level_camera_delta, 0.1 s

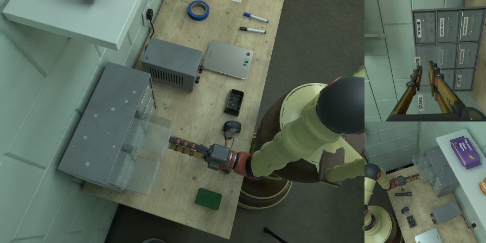R -4 863 241, -95 0 30, 0 100 0, 17. Camera 1114, 2 94 34, 100 -2 0

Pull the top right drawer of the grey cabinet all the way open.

R515500514500499500509
